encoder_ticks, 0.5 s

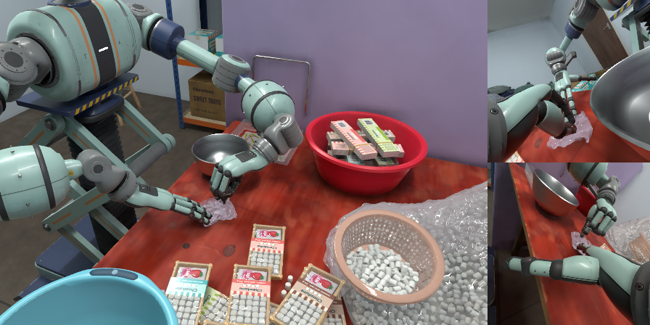R joints 39 76 -58 135 52 -52 22, 408 -243 -11, 4 -6 -100, 77 64 -1, 96, tips 109 6 79, 27 145 95, 4 154 100, -18 145 97. L joints 72 1 -78 48 130 -79 -88, 504 -138 31, -25 -34 -91, 53 73 -42, 0, tips 15 -36 125, 21 -47 121, 6 -44 74, -10 -41 66. Torso joints 230. Camera 816 -736 575, -32 77 -55, 92 39 0
2495,2910,1386,3585,2638,1460,2298,96,109,6,79,27,145,95,4,154,100,-18,145,97,2869,2056,1164,2598,3532,1148,1043,0,15,-36,125,21,-47,121,6,-44,74,-10,-41,66,230

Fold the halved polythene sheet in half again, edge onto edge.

2491,2907,1383,3580,2636,1463,2295,96,109,6,79,27,143,97,4,153,102,-18,144,98,2869,2056,1164,2596,3532,1147,1042,0,16,-39,124,21,-46,120,6,-44,74,-10,-41,66,230
